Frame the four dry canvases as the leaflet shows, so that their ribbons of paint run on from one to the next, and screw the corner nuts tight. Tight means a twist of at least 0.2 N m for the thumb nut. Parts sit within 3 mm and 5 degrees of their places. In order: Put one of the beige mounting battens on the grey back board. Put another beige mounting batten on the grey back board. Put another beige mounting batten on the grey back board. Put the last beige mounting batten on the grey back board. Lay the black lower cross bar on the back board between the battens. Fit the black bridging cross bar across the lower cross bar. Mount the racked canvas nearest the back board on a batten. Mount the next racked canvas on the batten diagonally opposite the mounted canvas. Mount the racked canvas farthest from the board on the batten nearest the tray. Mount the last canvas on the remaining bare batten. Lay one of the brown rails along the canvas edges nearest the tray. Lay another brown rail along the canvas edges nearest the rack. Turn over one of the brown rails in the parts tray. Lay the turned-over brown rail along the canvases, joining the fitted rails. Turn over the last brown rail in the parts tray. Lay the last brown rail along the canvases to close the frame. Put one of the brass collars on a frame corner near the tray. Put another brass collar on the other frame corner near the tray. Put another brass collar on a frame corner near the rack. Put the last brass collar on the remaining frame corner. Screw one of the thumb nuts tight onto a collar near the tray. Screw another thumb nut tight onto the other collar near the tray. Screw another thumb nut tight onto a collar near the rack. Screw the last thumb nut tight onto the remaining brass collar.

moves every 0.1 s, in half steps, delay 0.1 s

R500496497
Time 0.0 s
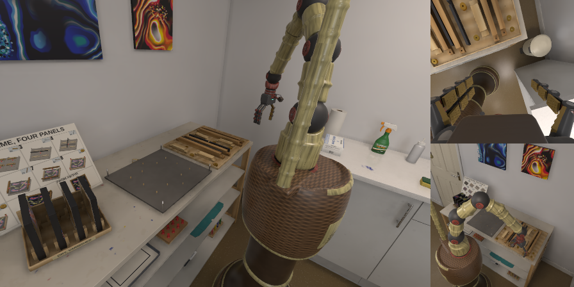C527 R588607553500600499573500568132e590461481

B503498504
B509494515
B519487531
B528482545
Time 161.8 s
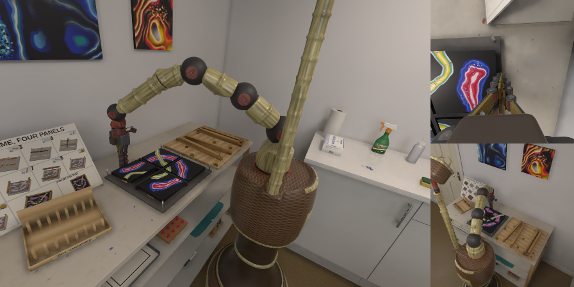C527 R397656477500600500414500551000e485528467

R514496493
R503490498
R498482504
R496466505
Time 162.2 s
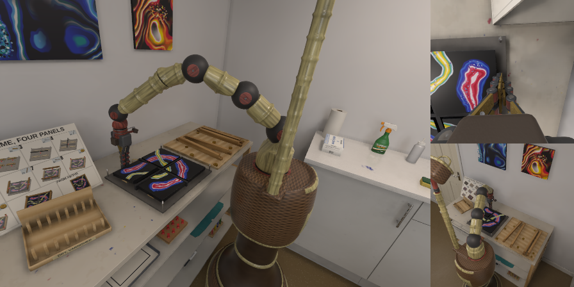C527 R398655476501600500414500551000e486527467

R498454504
R501450502
R503460501
R503476501
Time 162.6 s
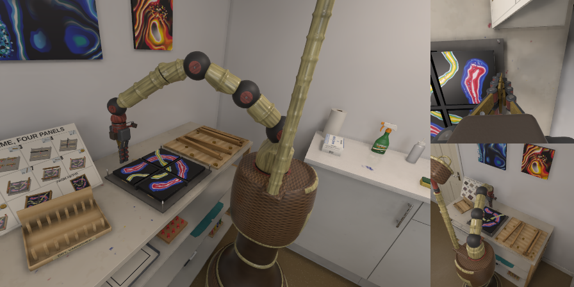C527 R397648476500600500414500551000e487524467

hold
hold
hold
hold
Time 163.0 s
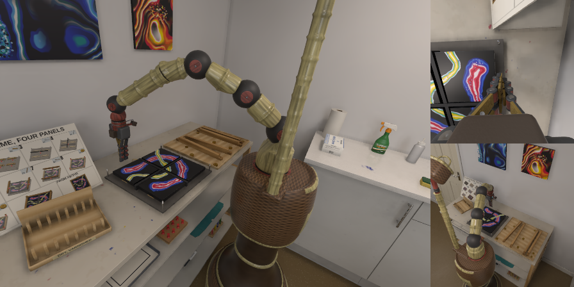C527 R397646476501600500414501551000e488523467

R508476497
R516462492
R541472478
R569498462
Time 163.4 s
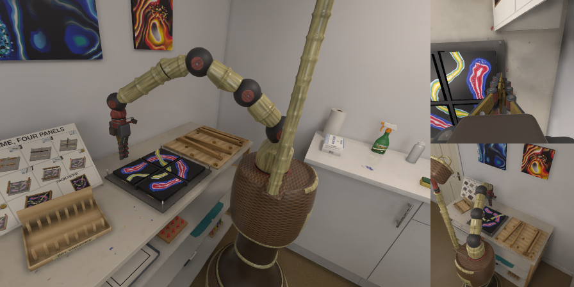C527 R400642474500600500414500551000e491518466

R584514453
R578512454
R562510464
R544508476
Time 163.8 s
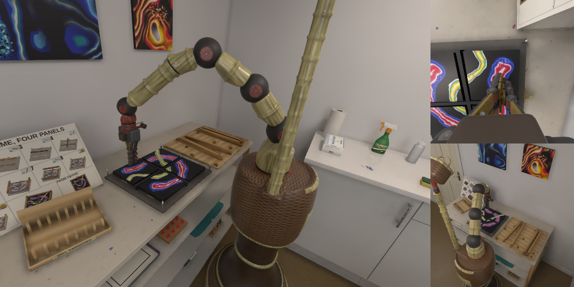C527 R415645465500600501414500551000e498510461

R521502489
hold
R503494501
hold
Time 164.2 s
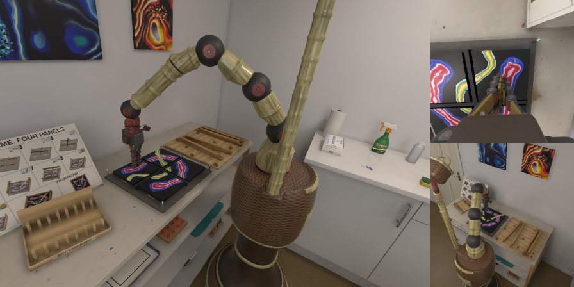C527 R417646464501600500414500551000e499509460

hold
R506508501
R507520503
R508524505
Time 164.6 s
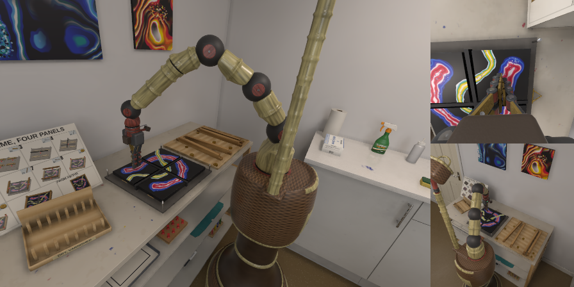C527 R418647464501600500414500551000e499509460

R503516505
R504512502
R503510501
R503504498
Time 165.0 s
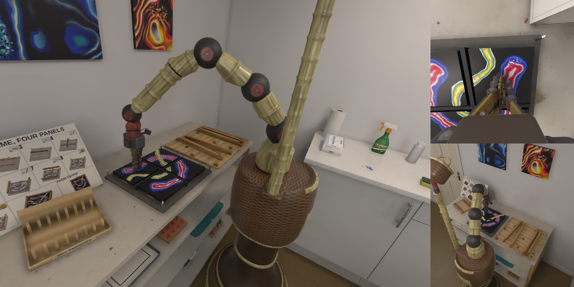C527 R418651465501600500414501551000e497511461

R502502496
R503502493
R503502493
R503502493
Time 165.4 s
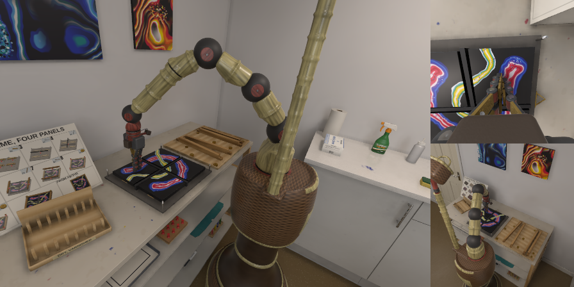C527 R418651464500600500414500551000e497512461

R502500496
R503488498
R503476498
R504466499
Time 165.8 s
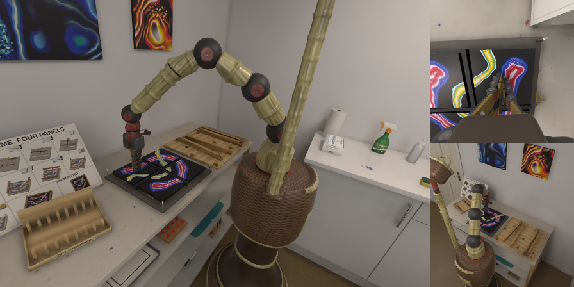C527 R418650463501600500414501551000e497512460

R506466501
R504476502
hold
hold
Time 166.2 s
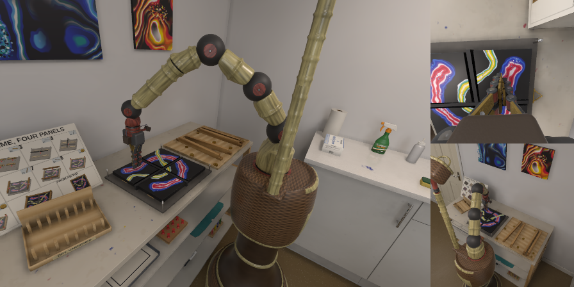C527 R418645463501600500414500551000e499509460

hold
hold
hold
R513486508500506500534
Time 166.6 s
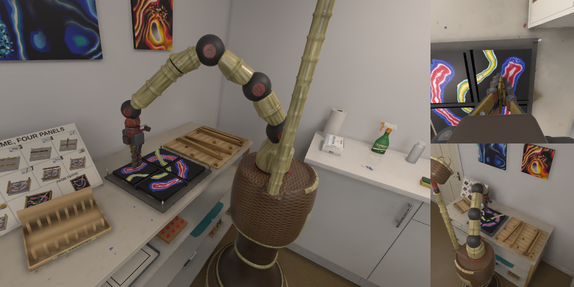C527 R418646463501600500414500551000e499509460

R525478520500514500500
R547480539500524500500
R568490553500534500500
R581496566500542500500
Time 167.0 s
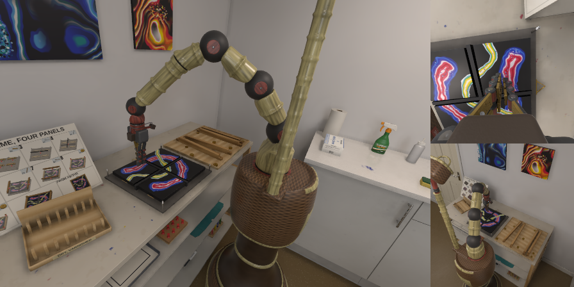C527 R424643468501600500420500561007e502505462

R586496570500546500500
R588496572500546500500
R587498572502546499500
R586496570502546499500
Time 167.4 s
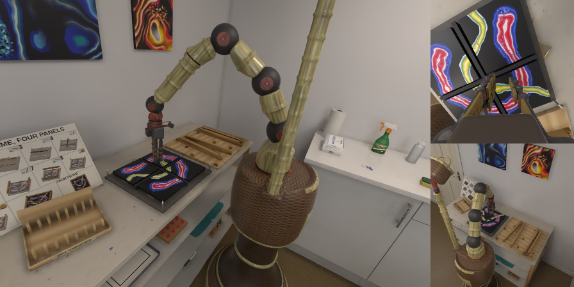C527 R441643482500600500443500582034e511498469

R586498570502546499500
R586496570500546500500
R587498572500546500500
R587496572501546497500
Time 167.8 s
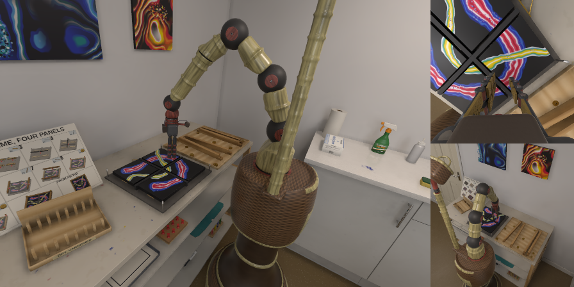C527 R457643496500600500472500596034e520493475

R587496572501546497500
R586496570502546499500
R589498571502546499500
R589498571502544499500
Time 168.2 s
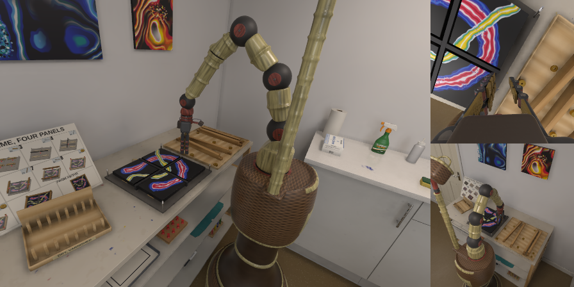C527 R477643511500600500508500600034e532489483

R587498572502544499500
R587498572502546499500
R586496570501546497500
R579496566501542497500
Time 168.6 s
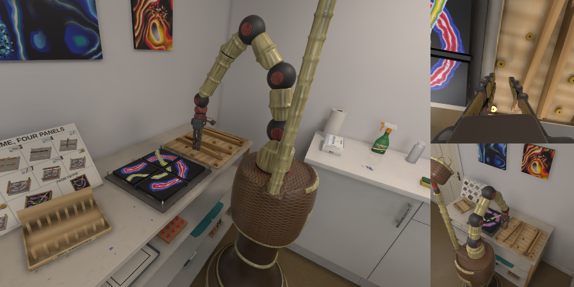C527 R492643524500600500535500594034e538487488

R570496559502536499500
R554498543502528499500
R539498530503520498500
R519498514
